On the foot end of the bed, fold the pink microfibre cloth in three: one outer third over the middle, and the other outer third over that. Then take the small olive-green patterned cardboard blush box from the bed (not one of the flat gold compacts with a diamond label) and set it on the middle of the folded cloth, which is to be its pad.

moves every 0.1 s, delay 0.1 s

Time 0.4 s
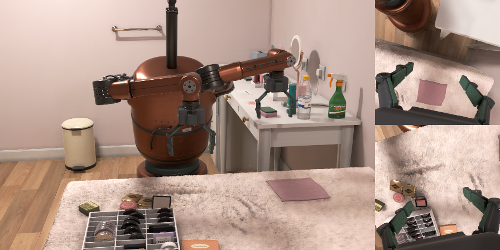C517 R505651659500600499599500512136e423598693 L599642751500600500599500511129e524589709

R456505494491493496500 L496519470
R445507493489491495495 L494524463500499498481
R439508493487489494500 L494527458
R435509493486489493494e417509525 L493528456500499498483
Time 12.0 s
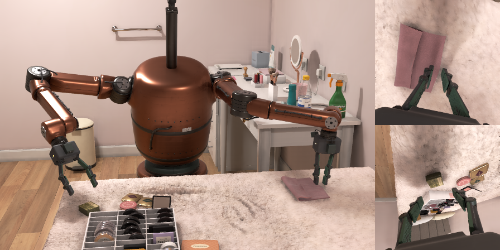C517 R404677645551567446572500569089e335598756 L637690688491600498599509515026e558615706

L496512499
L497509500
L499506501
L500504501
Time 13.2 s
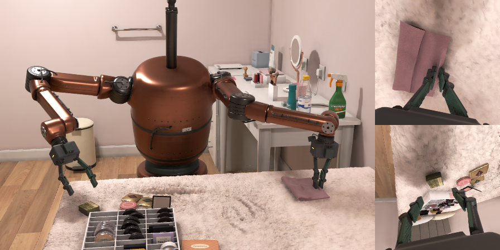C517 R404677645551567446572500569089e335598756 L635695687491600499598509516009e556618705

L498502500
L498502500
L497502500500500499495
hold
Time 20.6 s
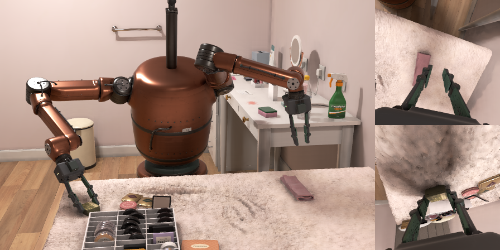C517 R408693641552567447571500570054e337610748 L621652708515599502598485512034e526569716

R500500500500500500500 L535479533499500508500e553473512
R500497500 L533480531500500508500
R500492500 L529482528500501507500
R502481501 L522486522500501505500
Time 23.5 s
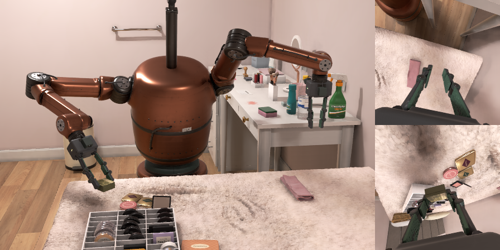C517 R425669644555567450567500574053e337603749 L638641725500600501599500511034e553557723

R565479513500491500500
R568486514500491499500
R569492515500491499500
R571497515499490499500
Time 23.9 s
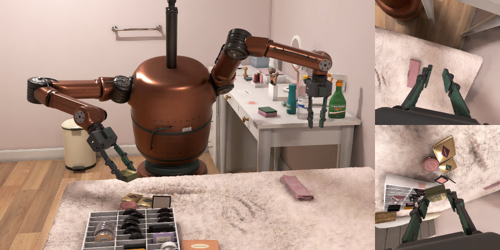C517 R446663649560567456560500580053e341607740 L638641725500600501599500511034e553557723

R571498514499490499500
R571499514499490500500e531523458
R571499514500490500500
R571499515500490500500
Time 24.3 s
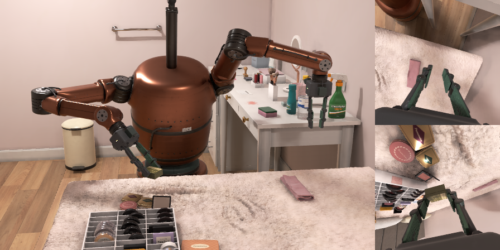C517 R469663653564567462550500586053e349615727 L638641725500600501599500511034e553557723

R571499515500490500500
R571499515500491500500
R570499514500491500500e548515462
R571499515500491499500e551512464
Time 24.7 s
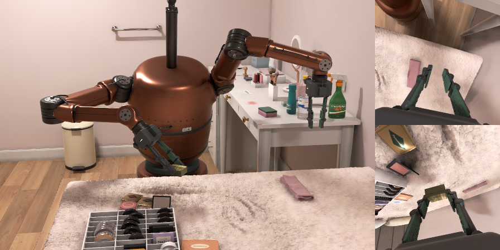C517 R492663658568567470540500591053e362622714 L638641725500600501599500511034e553557723

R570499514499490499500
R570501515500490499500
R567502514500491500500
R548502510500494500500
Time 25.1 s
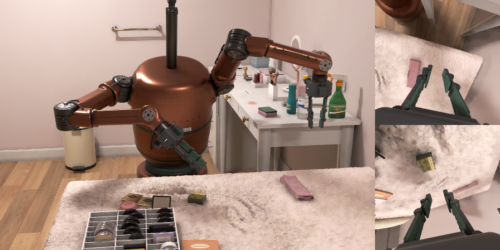C517 R515663663571567478530500595038e380625703 L638641725500600501599500511034e553557723

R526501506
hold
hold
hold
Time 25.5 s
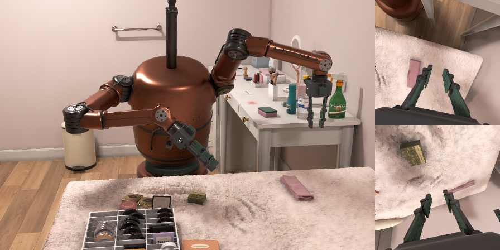C517 R524663665572567480526500596038e390627698 L638641725500600501599500511034e553557723

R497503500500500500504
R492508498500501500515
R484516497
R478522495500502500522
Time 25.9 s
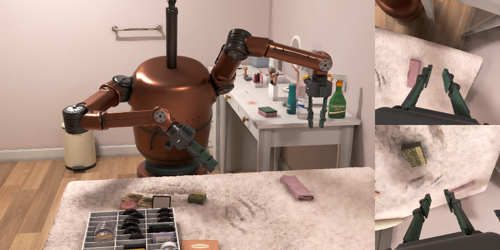C517 R523665665572567480527500596046e389628698 L638641725500600501599500511034e553557723

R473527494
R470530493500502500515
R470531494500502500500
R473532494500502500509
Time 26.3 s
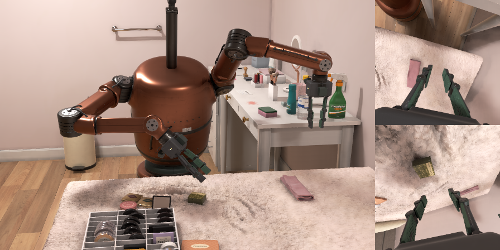C517 R515673662571567479529500596072e383632702 L638641725500600501599500511034e553557723

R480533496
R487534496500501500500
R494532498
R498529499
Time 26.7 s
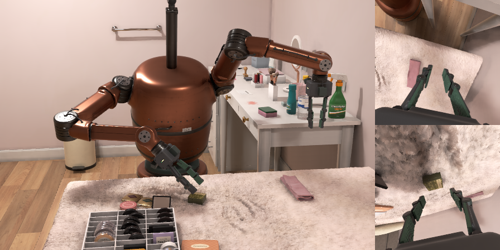C517 R508684661571567478530500595077e377637706 L638641725500600501599500511034e553557723

R500524500
R500518500500501500488
R500512500
R500507500
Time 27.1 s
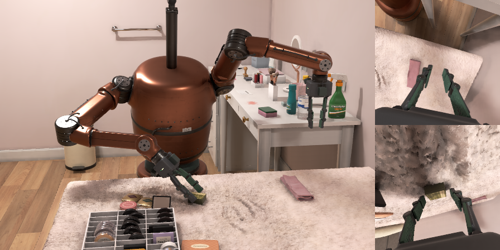C517 R508692660571567478530500595073e378642707 L638641725500600501599500511034e553557723

hold
hold
hold
R500500501500500500482
hold
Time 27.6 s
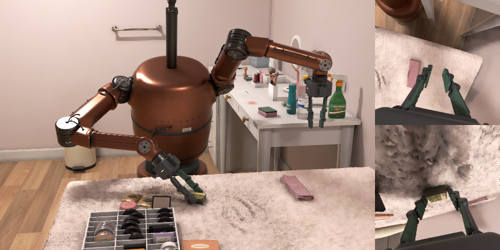C517 R508693660571567477531500595065e378644708 L638641725500600501599500511034e553557723

hold
hold
hold
hold
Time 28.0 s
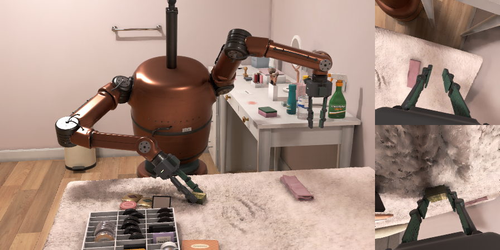C517 R508693661571567477531500595053e378644708 L638641725500600501599500511034e553557723

R499500500500500500490
R499500500500500500490e499496499
R499499500500500500490
R500498500
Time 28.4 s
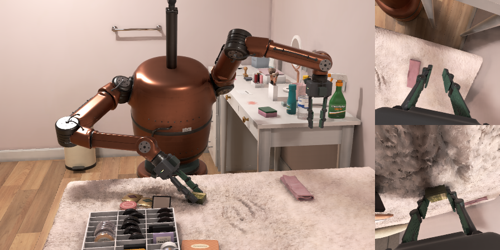C517 R508693661571567477531500595053e378644708 L638641725500600501599500511034e553557723

R500495500
R502486501
R504477501
R508469502
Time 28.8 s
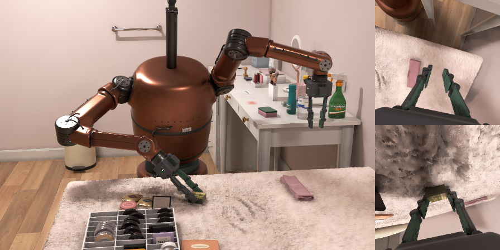C517 R508692661571567477531500595053e378642707 L638641725500600501599500511034e553557723

R512465503
R513468503
R511475503
R507485502
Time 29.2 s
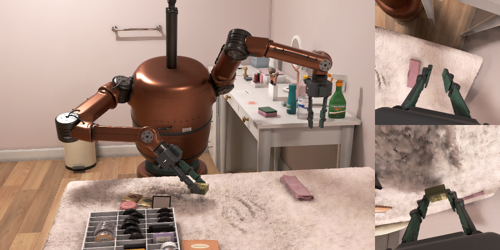C517 R511682661571567477531500595053e380637705 L638641725500600501599500511034e553557723

hold
R501497501
hold
hold
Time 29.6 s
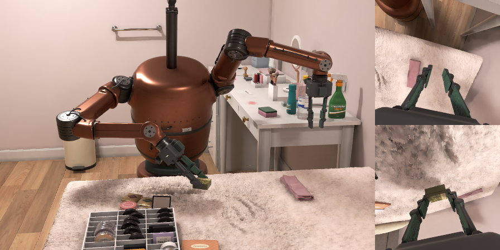C517 R513678662571567477531500595053e381636704 L638641725500600501599500511034e553557723

R505498501500499500500
R513497503500498500500
R526494506499496500500
R538492509499495500500
R551489511499493500500e543496482
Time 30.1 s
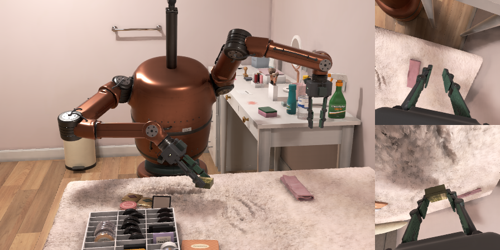C517 R516678662571567479529500596053e384636702 L638641725500600501599500511034e553557723

R560488513500492500500e551493480
R565488514500491500500
R567490515500491500500
R567494516499490500500
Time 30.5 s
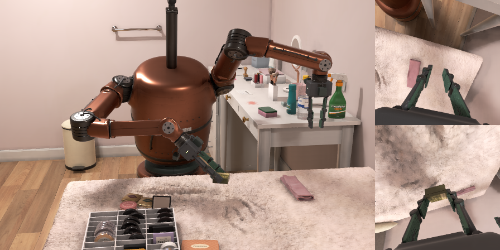C517 R534674666573567485521500598053e399634696 L638641725500600501599500511034e553557723

R568496516499490500500
R568499516499489500500
R568500516500489499500
R568501516500489499500e567493502
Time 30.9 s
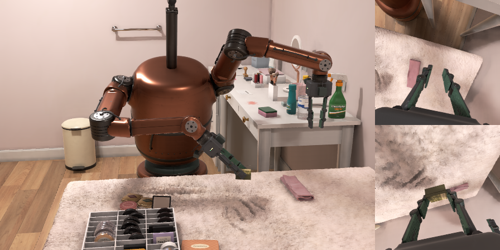C517 R556673671574567493509500600053e420633693 L638641725500600501599500511034e553557723

R568501515500490499500
R568501515499490500500
R567502515499490500500
R564504514499491500500
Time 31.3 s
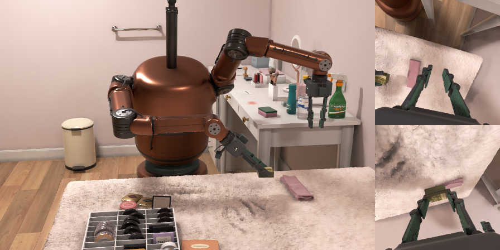C517 R579674677574567503496500600053e442631695 L638641725500600500599500511034e553557723

R559508513499493500500
R552514512499495499500
R544519510
R533523507
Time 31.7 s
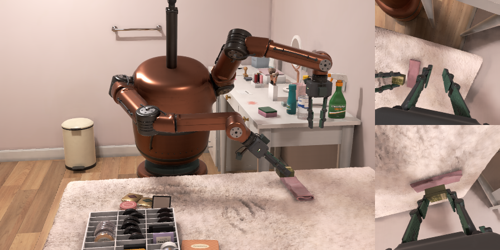C517 R599676682573567510486500599053e465631703 L638641725500600500599500511034e553557723

R524523504500500500500
R515522502
R508520501e513505510
R503517501e506505505
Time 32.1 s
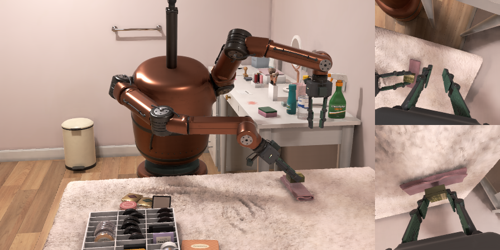C517 R608684684573567511485500599053e477633711 L638641725500600501599500511034e553557723

R500514499
R500510500
R500506500
R500503501
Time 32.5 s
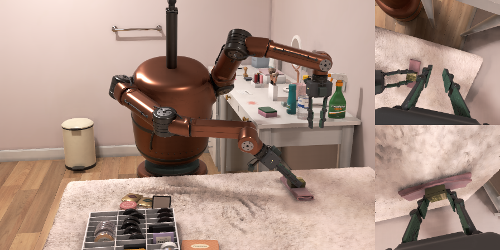C517 R609689684573567511485500599053e478635712 L638641725500600501599500511034e553557723

hold
hold
hold
R500500500500500500522
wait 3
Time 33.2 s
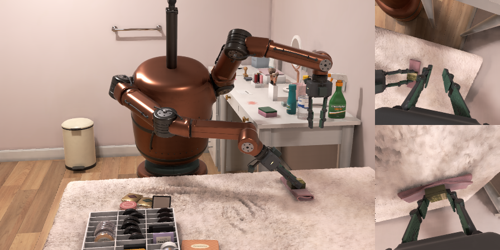C517 R609690684573567511485500599053e479636713 L638641725500600501599500511034e553557723

R499499500
hold
hold
hold
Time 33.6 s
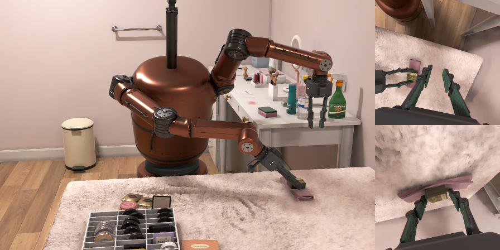C517 R609690684573567511485500599072e479636713 L639641725500600501599500511034e553557723

R499497500
R498494500
R494486500
R491478500
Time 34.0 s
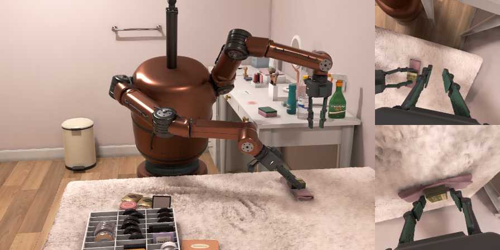C517 R609689684573567511485500599075e478635712 L639641725500600501599500511034e553557723

R485469499
R479463497
R472459497e464481476
R465456496e458479474
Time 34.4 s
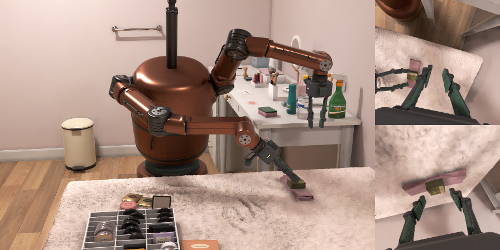C517 R605681683573567510486500599075e472632707 L639641725500600501599500511034e553557723

R460455496e454478475
R458456495
R462461496
R470470497
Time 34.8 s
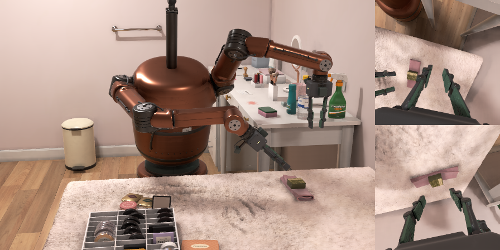C517 R593667681574567510486501599075e458626699 L638641725499600501599500511034e553558723

R481480499
R490490499
hold
hold
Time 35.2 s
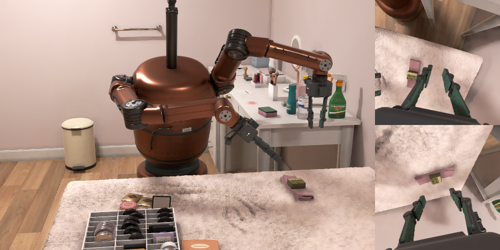C517 R585659680574567510486500599075e450622695 L638641725500600501599500511034e553558723

hold
hold
hold
hold
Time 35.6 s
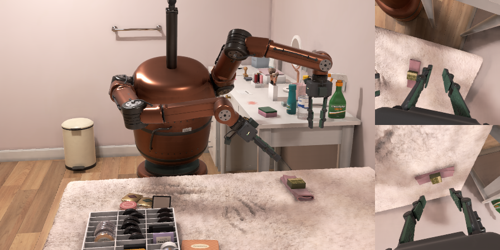C517 R585659680573567511485500599075e450622695 L638641725500600501599500511034e553558723

hold
hold
hold
hold
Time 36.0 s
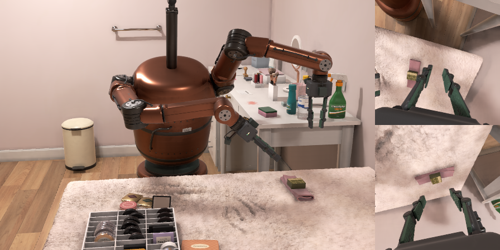C517 R585659680573567511485500599075e450622695 L638641725500600501599500511034e553558723

hold
hold
hold
hold
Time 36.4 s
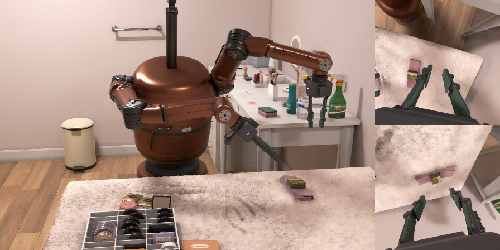C517 R585659680573567511485500599075e450622695 L638641725500600501599500511034e553558723

done
